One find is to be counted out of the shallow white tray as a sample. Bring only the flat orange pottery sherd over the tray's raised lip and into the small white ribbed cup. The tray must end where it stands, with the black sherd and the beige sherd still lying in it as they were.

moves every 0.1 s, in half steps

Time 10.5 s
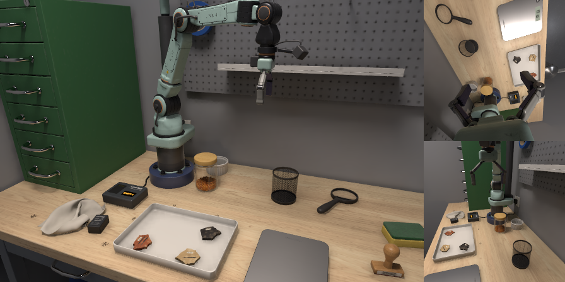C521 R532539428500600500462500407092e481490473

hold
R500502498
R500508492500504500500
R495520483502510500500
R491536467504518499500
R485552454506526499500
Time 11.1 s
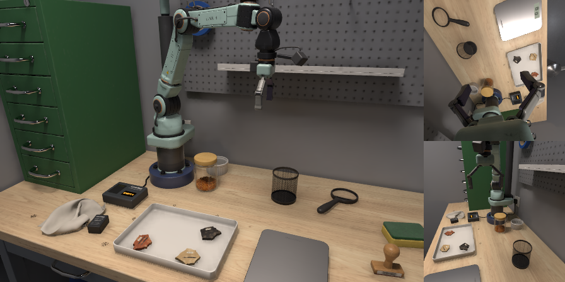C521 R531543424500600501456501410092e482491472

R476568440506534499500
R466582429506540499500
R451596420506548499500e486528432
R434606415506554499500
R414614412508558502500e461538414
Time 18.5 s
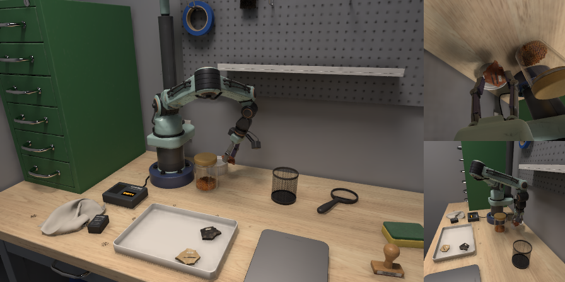C521 R513606491469592523439500420041e496529437

hold
hold
R491502514500498500500
R481502531500496500500e514512503
R468504546500492500500
R458502554502492500500
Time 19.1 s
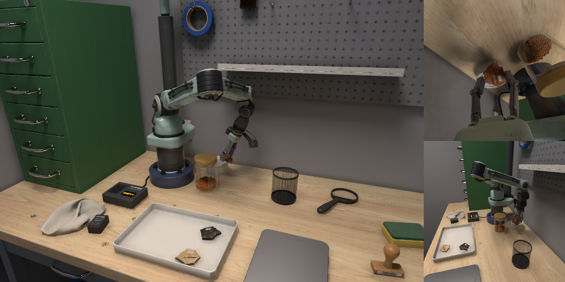C521 R511607495469592522441500419041e498530438

R455504556502492500500
R458506553502492500500
R466508544500492500500
R473512533500490500500
R483518521498488498500
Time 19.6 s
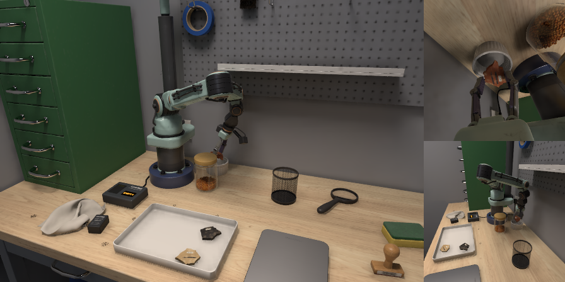C521 R503608505468592521446500416041e504532442

R492526511497486495500e529520518
R497536505494486491500
R497544504494484489500
R498548502493484486500
R500544502495486487500
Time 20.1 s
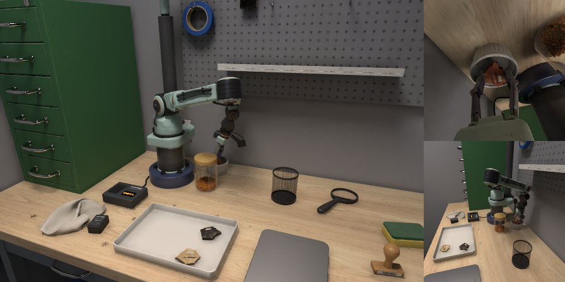C521 R501616507471595514456500410041e511537446

R502538502494490489500
R502532500496492491500
R500522500
hold
hold
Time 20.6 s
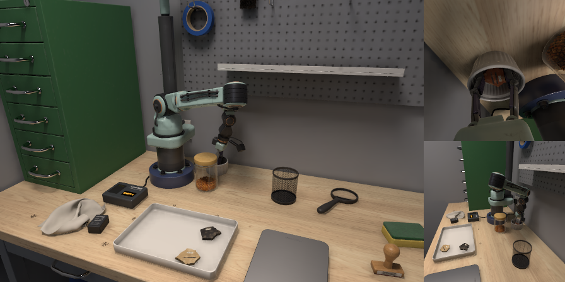C521 R501622507477597510461500408041e515540450

hold
R500500498500500500515
R498498498500500500505
R501488496502504502500e490496488
R501474496503506505500
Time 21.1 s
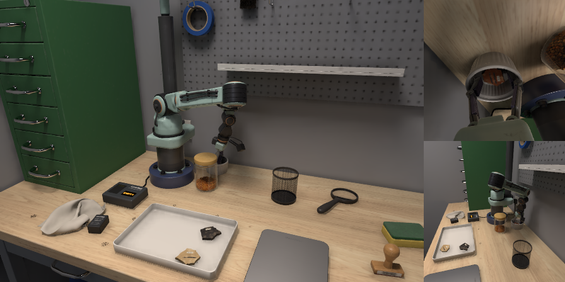C521 R501621507476597510460500408049e514540449

R503458496506510511500
R502446498507512516500
R503442496508518518500
R508442491509520516500e456474468
R523452476506520511500
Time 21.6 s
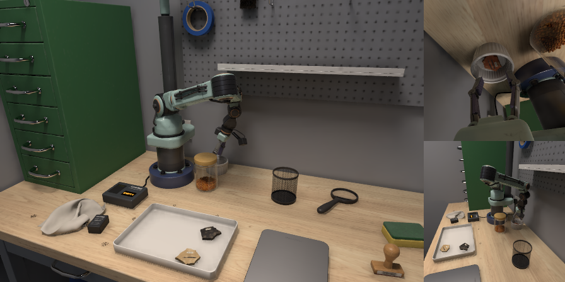C521 R502610505468593519450500413046e507534444

R545464462503518507540
R565476444500516502540
R579486435498514498540
R577490435497512495540e479484492
R567492445497508495532
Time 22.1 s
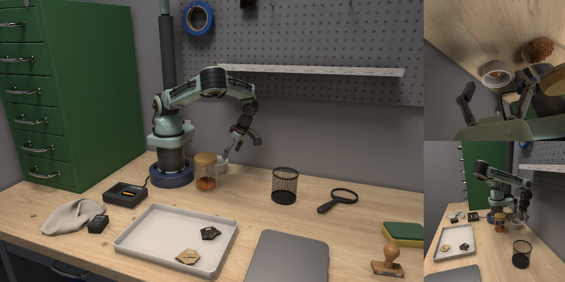C521 R516605494470593522441500420085e499529440

R542494464
R520498482498502498500
R505500495
hold
hold
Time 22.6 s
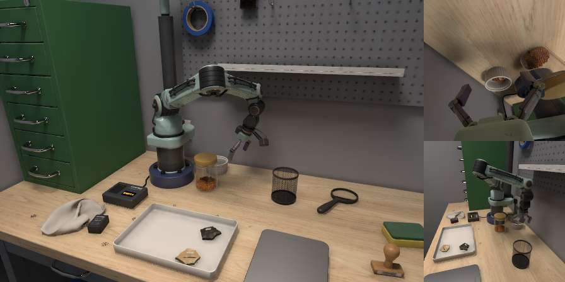C521 R520605490471593522439500420092e499528440

hold
R500500500
hold
hold
hold
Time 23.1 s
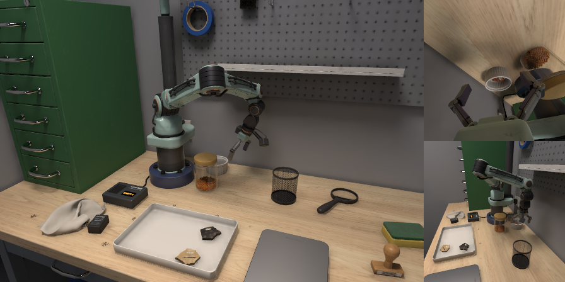C521 R520605490471593522440500420092e499528440

done
